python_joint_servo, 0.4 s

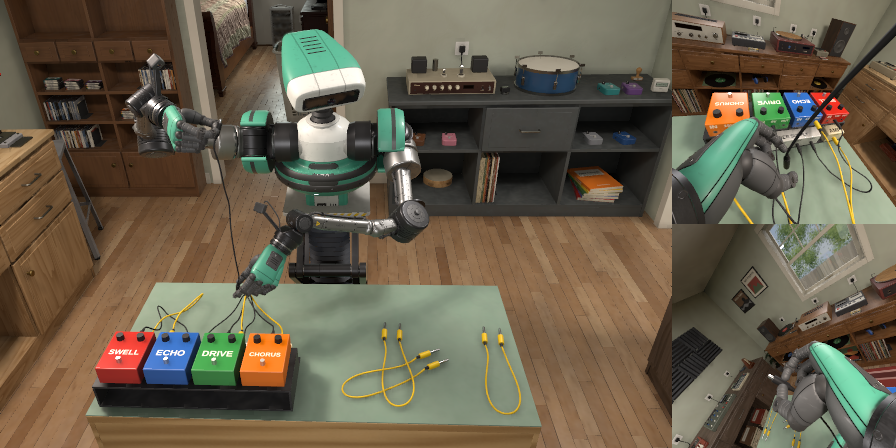R joints 121 61 -77 83 130 -53 56, 543 -175 559, 1 97 -26, 100 -1 0, 0, tips 19 35 106, 20 55 108, 7 45 62, -10 43 56, -22 41 51. L joints 67 9 -62 88 41 -60 86, 543 -188 154, -7 -72 -70, -100 1 9, 20, tips 15 -23 125, 15 -71 125, 6 -45 70, -10 -40 62, -22 -39 58. Torso joints 262. Base. Camera 1599 117 992, -85 -5 -53, -4 100 -3
right.servo_j([2.112, 1.058, -1.339, 1.455, 2.273, -0.923, 0.983])
right.gripper.move(0.000)
right.move_thumb(0.019, 0.035, 0.106)
right.move_index(0.020, 0.055, 0.108)
right.move_middle(0.007, 0.045, 0.062)
right.move_ring(-0.010, 0.043, 0.056)
right.move_little(-0.022, 0.041, 0.051)
left.servo_j([1.175, 0.158, -1.080, 1.543, 0.711, -1.048, 1.502])
left.gripper.move(0.020)
left.move_thumb(0.015, -0.023, 0.125)
left.move_index(0.015, -0.071, 0.125)
left.move_middle(0.006, -0.045, 0.070)
left.move_ring(-0.010, -0.040, 0.062)
left.move_little(-0.022, -0.039, 0.058)
torso.move(0.262)
base.move(0.000, 0.000, 0.000)

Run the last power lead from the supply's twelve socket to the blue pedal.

right.move_thumb(0.019, 0.041, 0.104)
right.move_index(0.020, 0.048, 0.103)
right.move_middle(0.007, 0.045, 0.063)
right.move_little(-0.021, 0.041, 0.051)
left.servo_j([1.173, 0.164, -1.079, 1.548, 0.713, -1.048, 1.501])
left.gripper.move(0.007)
left.move_thumb(0.015, -0.030, 0.125)
left.move_index(0.015, -0.066, 0.126)
left.move_middle(0.006, -0.043, 0.074)
left.move_ring(-0.010, -0.040, 0.067)
left.move_little(-0.021, -0.039, 0.059)
